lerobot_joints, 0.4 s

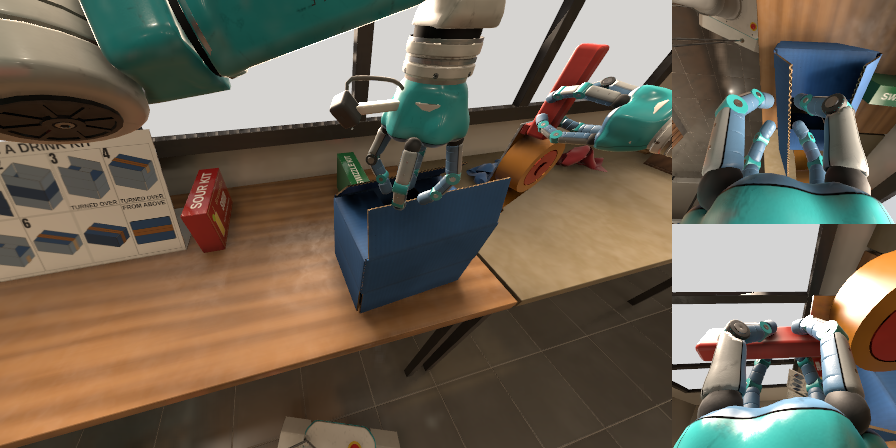R joints 17 46 -21 88 -56 15 -31, 595 -312 350, 84 54 -7, -42 56 -72, 27, tips 0 -20 123, 20 0 122, 0 21 123, -21 0 123. L joints 63 1 -53 77 -127 105 143, 407 -57 296, 0 0 -100, 35 94 0, 34, tips 0 24 123, 24 0 123, 0 -23 123, -24 0 123. Torso joints 670. Base. Head 6 44. Camera 158 8 468, 72 8 -69, 10 -99 0
{"right_j1.pos": 17.2, "right_j2.pos": 46.3, "right_j3.pos": -20.7, "right_j4.pos": 88.4, "right_j5.pos": -56.2, "right_j6.pos": 15.2, "right_j7.pos": -31.1, "right_grip.pos": 22, "right_thumb_x.pos": 0.0, "right_thumb_y.pos": -19.6, "right_thumb_z.pos": 123.0, "right_index_x.pos": 19.9, "right_index_y.pos": 0.0, "right_index_z.pos": 122.4, "right_middle_x.pos": 0.0, "right_middle_y.pos": 21.1, "right_middle_z.pos": 122.8, "right_ring_x.pos": -20.6, "right_ring_y.pos": 0.0, "right_ring_z.pos": 122.7, "left_j1.pos": 62.7, "left_j2.pos": 0.8, "left_j3.pos": -53.0, "left_j4.pos": 76.8, "left_j5.pos": -126.6, "left_j6.pos": 105.0, "left_j7.pos": 143.4, "left_grip.pos": 27, "left_thumb_x.pos": 0.0, "left_thumb_y.pos": 23.8, "left_thumb_z.pos": 123.2, "left_index_x.pos": 23.8, "left_index_y.pos": 0.0, "left_index_z.pos": 123.0, "left_middle_x.pos": 0.0, "left_middle_y.pos": -23.4, "left_middle_z.pos": 123.0, "left_ring_x.pos": -23.7, "left_ring_y.pos": 0.0, "left_ring_z.pos": 122.8, "t1.pos": 670.2, "forward.pos": 0.0, "left.pos": 0.0, "turn_left.pos": 0.0, "pan.pos": 6.0, "tilt.pos": 43.9}

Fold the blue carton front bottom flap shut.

{"right_j1.pos": 17.1, "right_j2.pos": 46.4, "right_j3.pos": -20.7, "right_j4.pos": 88.6, "right_j5.pos": -56.2, "right_j6.pos": 15.1, "right_j7.pos": -31.1, "right_grip.pos": 10, "right_thumb_x.pos": -1.0, "right_thumb_y.pos": 5.4, "right_thumb_z.pos": 108.9, "right_index_x.pos": -18.1, "right_index_y.pos": 3.0, "right_index_z.pos": 92.4, "right_middle_x.pos": -3.0, "right_middle_y.pos": -20.9, "right_middle_z.pos": 81.8, "right_ring_x.pos": 19.4, "right_ring_y.pos": 3.0, "right_ring_z.pos": 90.7, "left_j1.pos": 60.7, "left_j2.pos": 0.6, "left_j3.pos": -55.1, "left_j4.pos": 76.0, "left_j5.pos": -128.0, "left_j6.pos": 102.4, "left_j7.pos": 143.0, "left_grip.pos": 27, "left_thumb_x.pos": 0.0, "left_thumb_y.pos": 23.9, "left_thumb_z.pos": 123.1, "left_index_x.pos": 24.3, "left_index_y.pos": 0.0, "left_index_z.pos": 123.0, "left_middle_x.pos": 0.0, "left_middle_y.pos": -23.7, "left_middle_z.pos": 123.0, "left_ring_x.pos": -24.0, "left_ring_y.pos": 0.0, "left_ring_z.pos": 122.8, "t1.pos": 670.2, "forward.pos": 0.0, "left.pos": 0.0, "turn_left.pos": 0.0, "pan.pos": 6.0, "tilt.pos": 43.9}
